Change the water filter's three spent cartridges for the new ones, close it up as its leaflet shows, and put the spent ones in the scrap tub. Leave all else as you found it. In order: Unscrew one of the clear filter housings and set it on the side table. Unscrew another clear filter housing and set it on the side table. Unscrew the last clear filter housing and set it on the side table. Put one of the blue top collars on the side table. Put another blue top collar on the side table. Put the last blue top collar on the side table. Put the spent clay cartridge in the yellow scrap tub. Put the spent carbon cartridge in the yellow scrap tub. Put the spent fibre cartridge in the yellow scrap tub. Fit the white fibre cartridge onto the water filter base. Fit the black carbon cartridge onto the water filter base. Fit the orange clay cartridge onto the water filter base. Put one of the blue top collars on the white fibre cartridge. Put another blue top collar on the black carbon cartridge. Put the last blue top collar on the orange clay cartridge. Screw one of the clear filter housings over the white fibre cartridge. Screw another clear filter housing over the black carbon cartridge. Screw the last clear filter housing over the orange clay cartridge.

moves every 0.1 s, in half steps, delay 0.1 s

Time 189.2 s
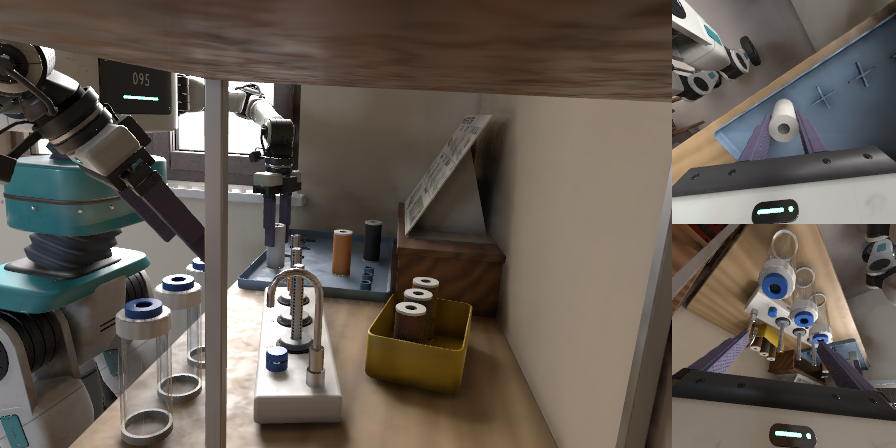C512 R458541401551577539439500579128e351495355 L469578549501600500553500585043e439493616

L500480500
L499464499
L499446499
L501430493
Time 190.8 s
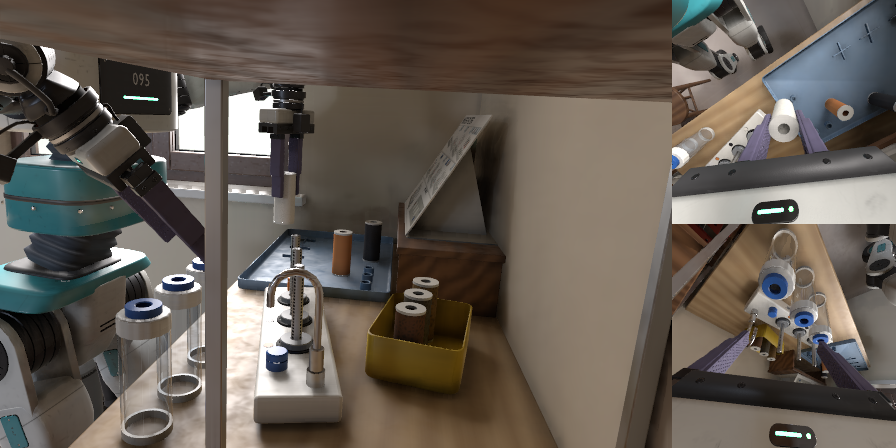C512 R458541401551577539439500579128e351495355 L477541509500600500553500585043e471474583

L519472407
L519474407
L519474409e515478414
L518474416
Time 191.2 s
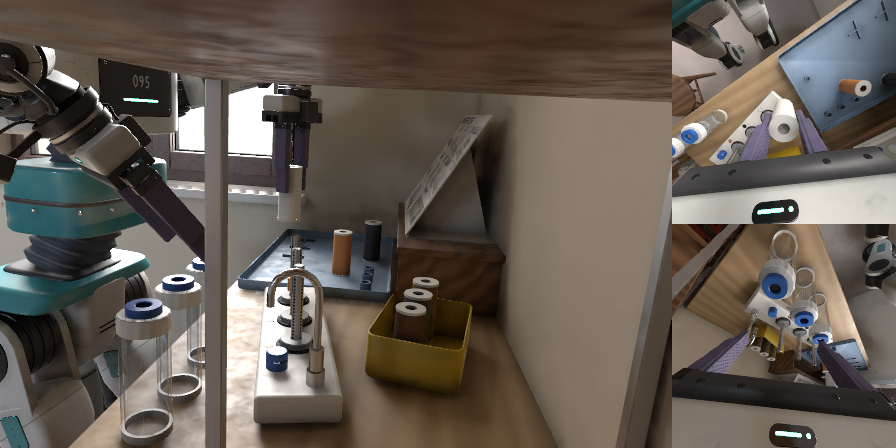C512 R458541401551577539439500579128e351496355 L481535489500600501553500585043e477470563

L514478426
L511490441
L510500456
R500500500 L506512475
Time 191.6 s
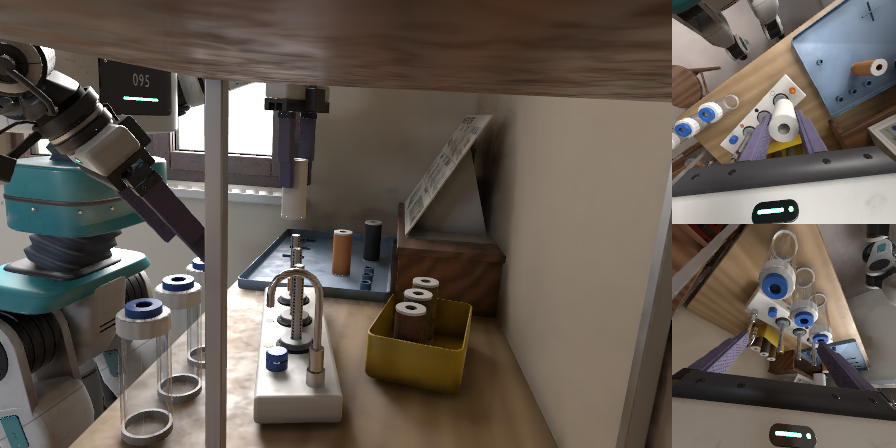C512 R458541401551577539439500579128e351495355 L484531472500600500553500585043e478467547

L503522486
L501524493
L501520499
L499512501
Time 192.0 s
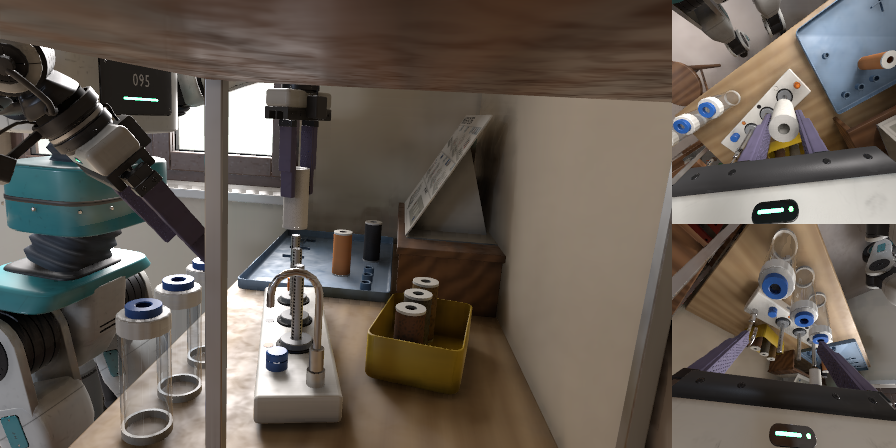C512 R458541401551577539439500579128e351495355 L485535468500600500553500585043e479469543

hold
hold
hold
L504502501
L506506503
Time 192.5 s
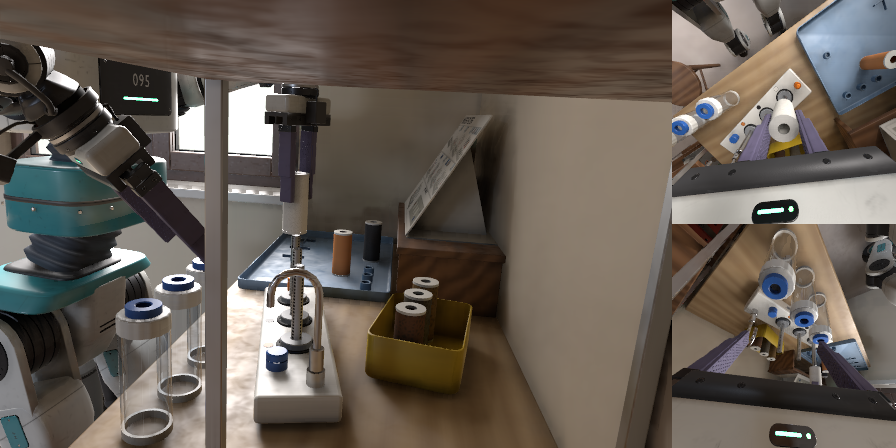C512 R458541401551577539439500579128e351495355 L485536468501600500553500585043e479470544

L503510503
L501510501
L500510500
L499508499
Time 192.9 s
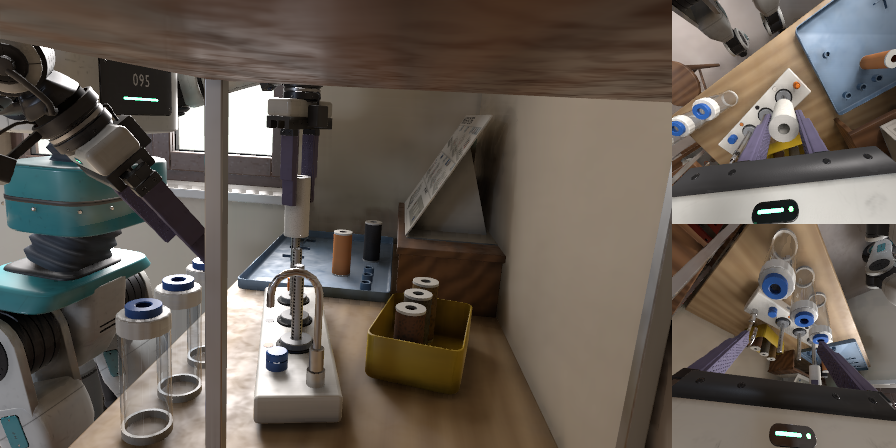C512 R458541401551577539439500579128e351495355 L485538469501600500553500585043e480471544

L500506500
hold
hold
hold
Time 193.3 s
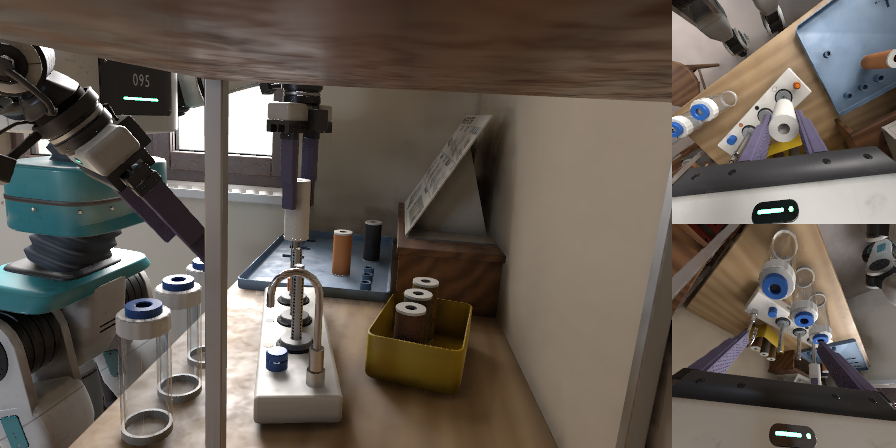C512 R458541401551577539439500579128e351495355 L485539469501600500553500585043e480471544

L499506501
L499516501
L500528500
L500534500
L500538500e503512500
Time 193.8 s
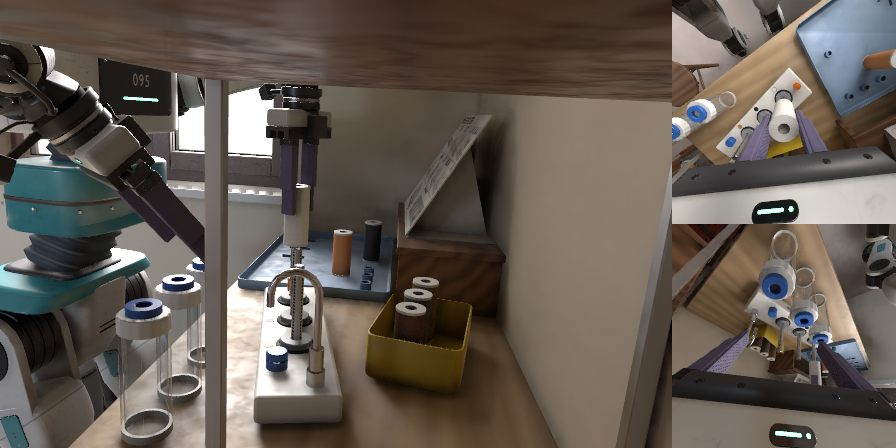C512 R458541401551577539439500579128e351495355 L485543469501600500553500585043e480473544

L500540500
L499540501
L497538500
L500538500
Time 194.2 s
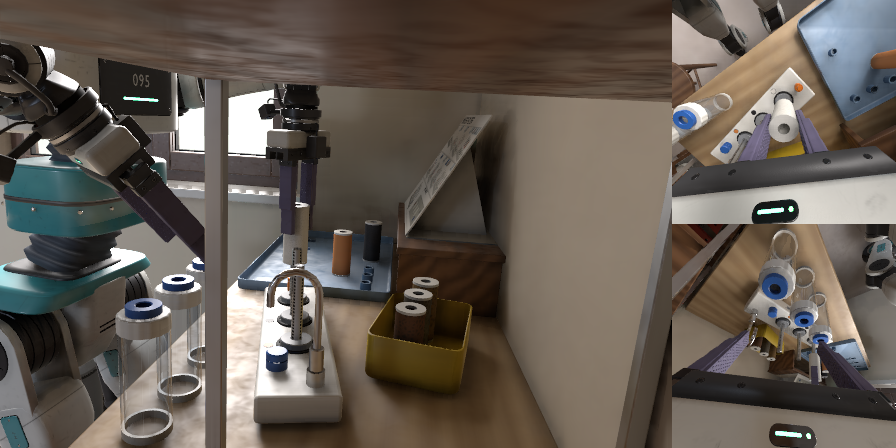C512 R458541401551577539439500579128e351495355 L485551469500600500553500585043e481477544

L499540499
L499540499
L500536500
L500528500
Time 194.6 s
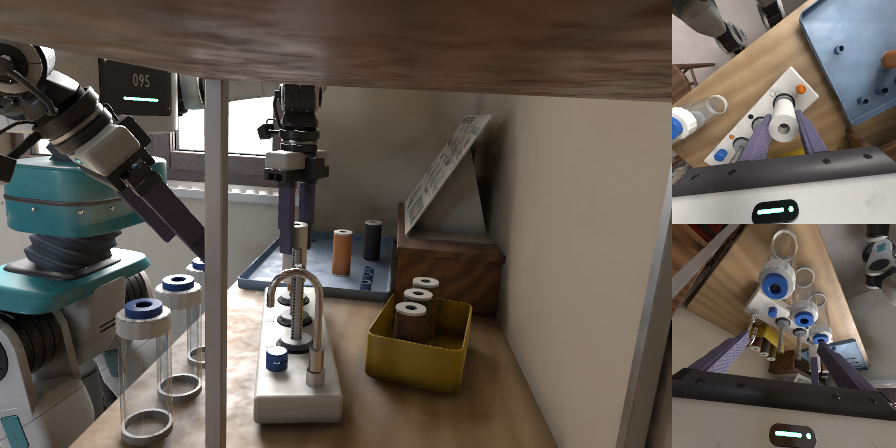C512 R458541401551577539439500579128e351495355 L485560469501600500553500585043e482481543

L500520500
L500514500
L500510500
L500506500
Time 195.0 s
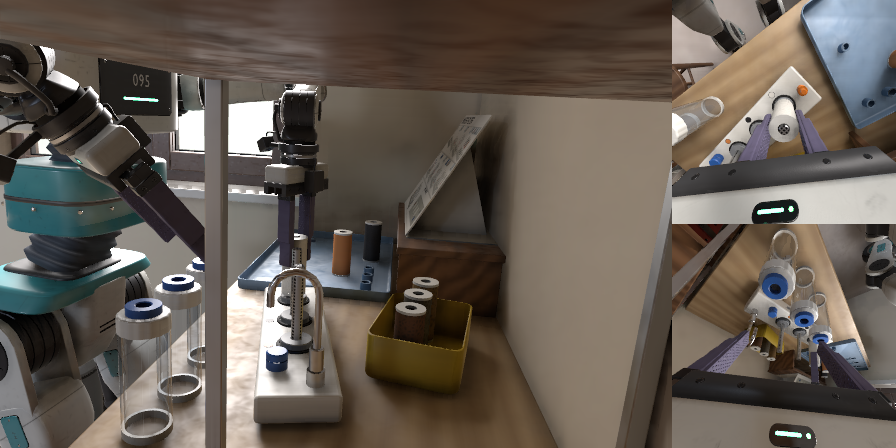C512 R458541401551577539439500579128e351495355 L485565469501600500553500585043e482484543

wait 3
L500502500
L501504499
hold
L500504500
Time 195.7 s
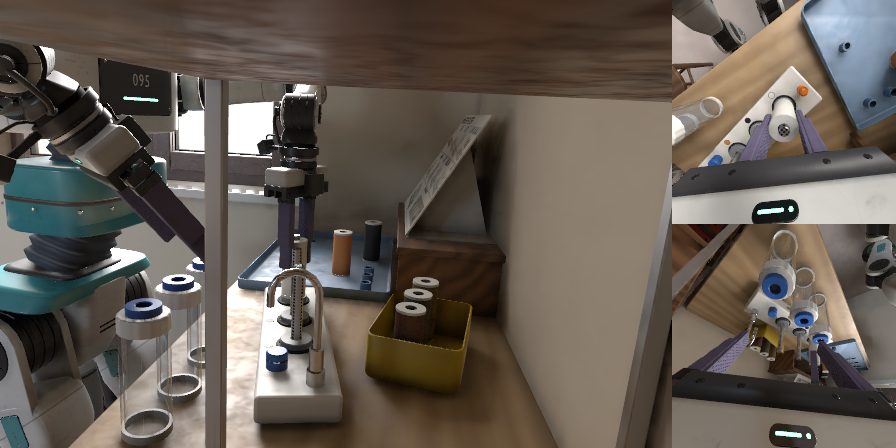C512 R458541401551577539439500579128e351495355 L485566469501600500553500585043e482484542

hold
hold
L501506501
hold
hold
hold
L501504501
L501502501
hold
hold
L500502500500500500517
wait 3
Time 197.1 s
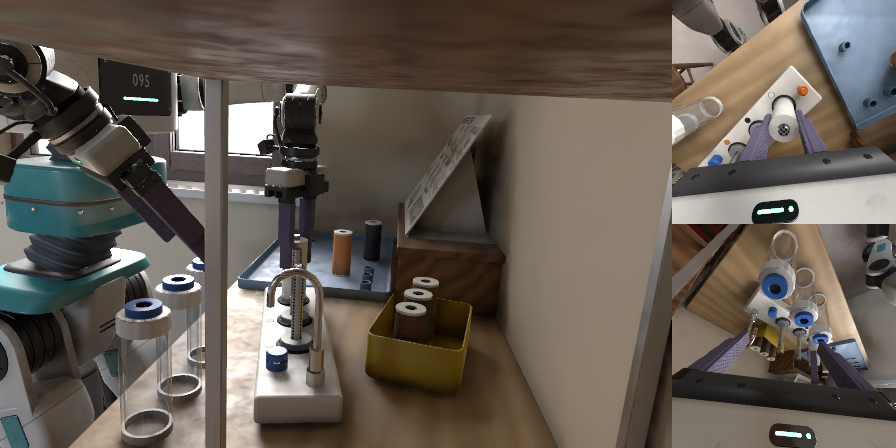C512 R458541401551577539439500579128e351495355 L485566469500600500553500585045e482484543

hold
hold
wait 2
L500490500
L500478500
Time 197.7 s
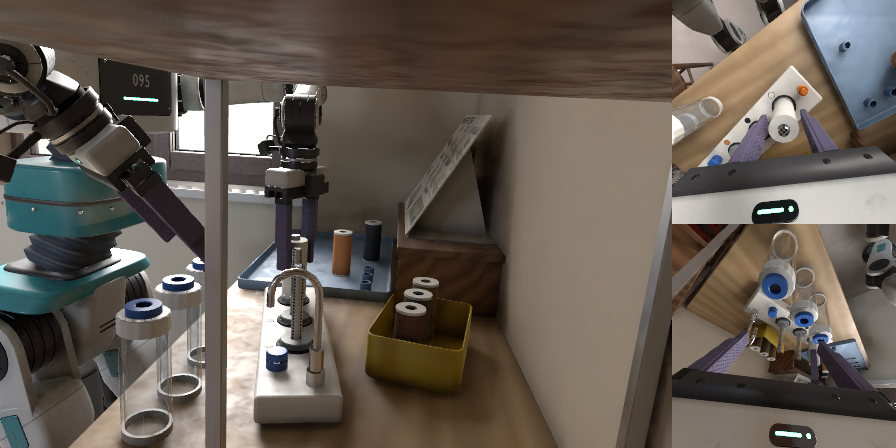C512 R458541401551577539439500579128e351495355 L485566469500600500553500585060e482484543

L501464501
L501454501
L500438497e494464500
L500428500
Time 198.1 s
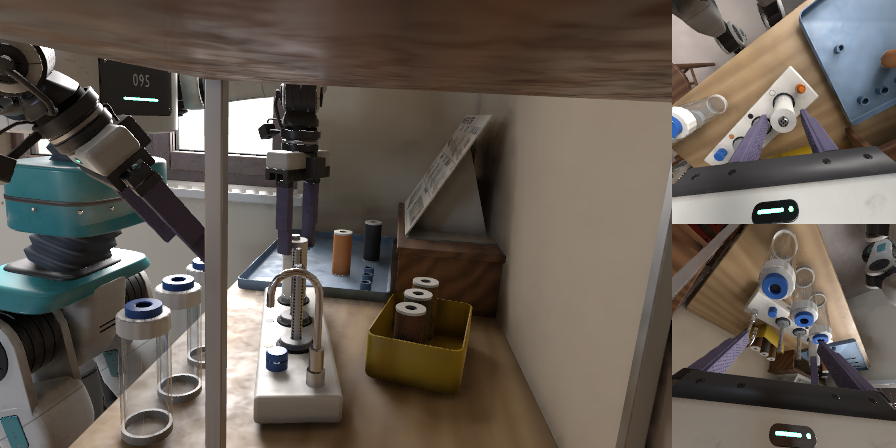C512 R458541401551577539439500579128e351495355 L485558469500600499553500585060e482481543

L501430510500498500500
L509444523
R500500500 L514462537501496501500
L521478549501496501500
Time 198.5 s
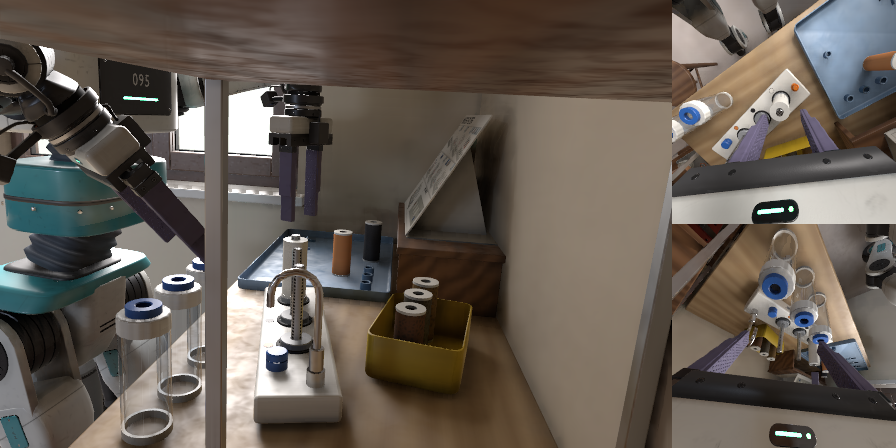C512 R458541401551577539439500579128e351495355 L487544472501600499552500585060e480473546

L529492565500494500500
L534504579500492500500
L540508588501492501500e488506575
L541510589501490501500
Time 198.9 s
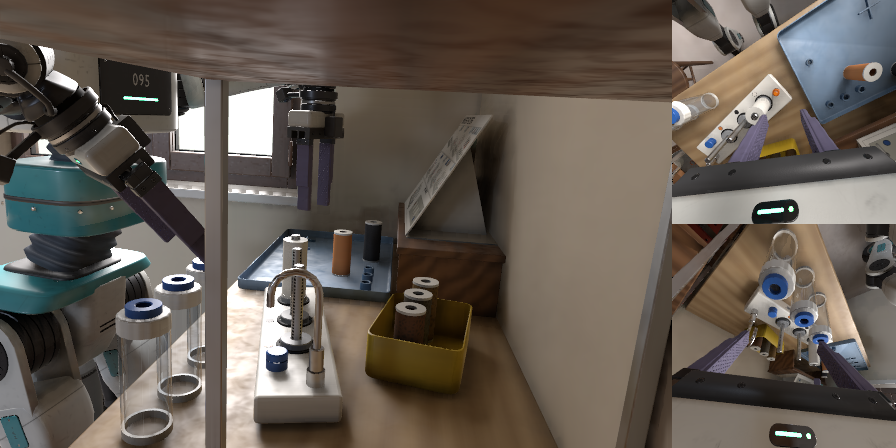C512 R458541400551577539439500579128e351495355 L492542485500600499549500587060e479474559

L540510588500490500500
L539514589501492499500
L537512590501492499500
L537510590501490501500
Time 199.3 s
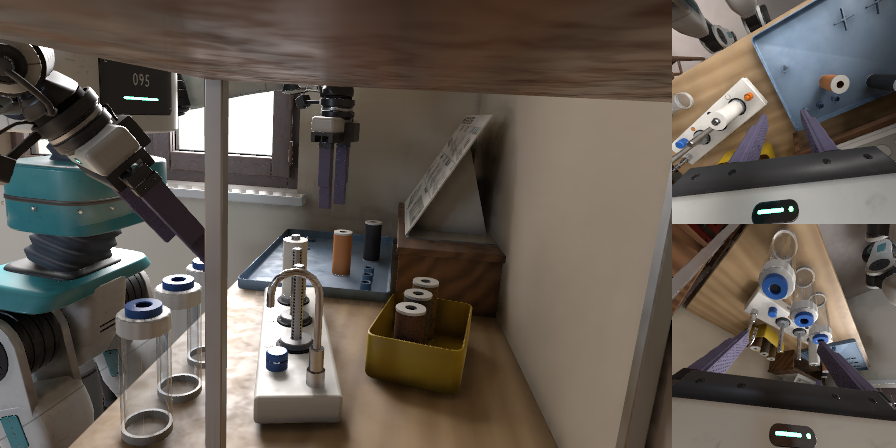C512 R458541400551577539439500579128e351495355 L502545507500600499542500591060e475476575

L537510590501490501500e472508554
L539510592501492499500
L540510593501492499500
L543510596500490500500
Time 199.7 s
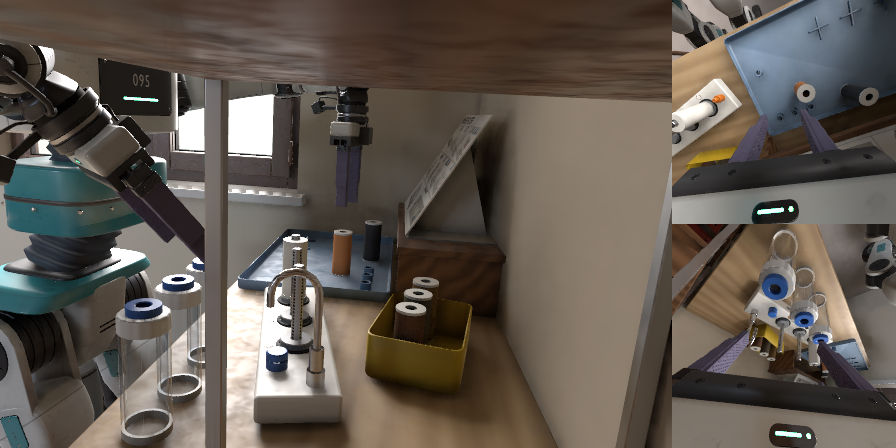C512 R458541400551577539439500579128e351495355 L510547527500600499536500593060e469479588

L543510593500490500500
L540510590501492499500
L537510590503492500500e479504524
L534510590503490500500
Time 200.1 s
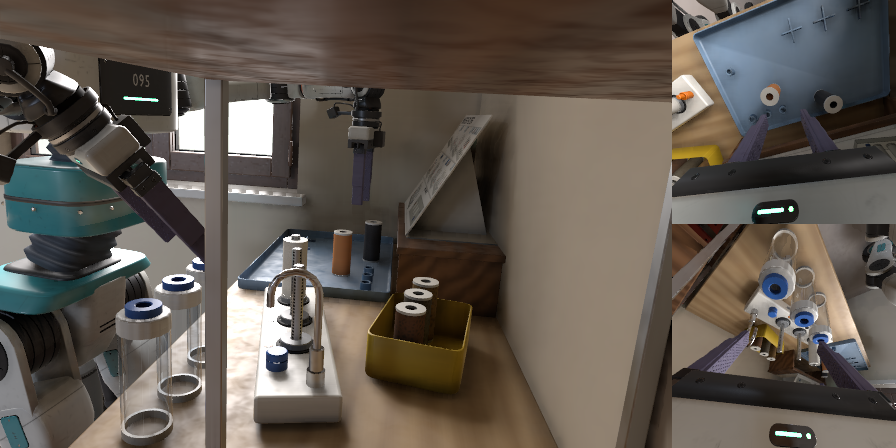C512 R458541400551577539439500579128e351495355 L519550547500600499529501596060e463483596

L534508588501490499500
L534510585501492499500
L530520566500494500500
L523532548500496500500
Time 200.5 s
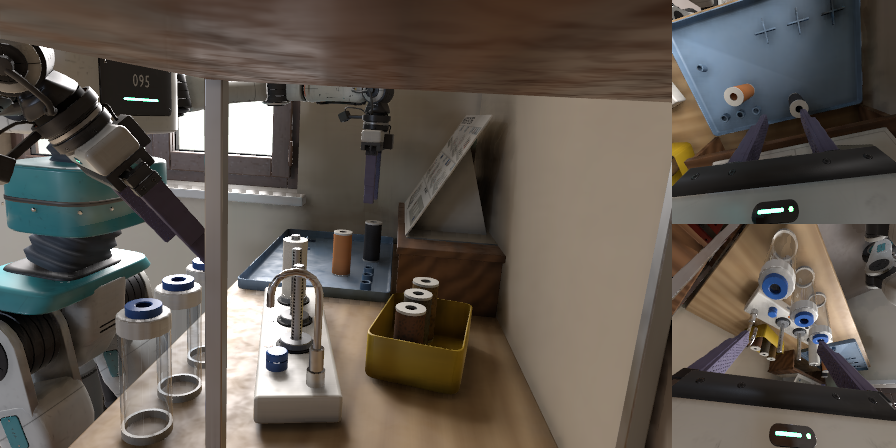C512 R458541401551577539439500579128e351496355 L527552566500600499523501597060e460484600

L516542530501498499500
L507546518501498499500
L503538508
L500526503
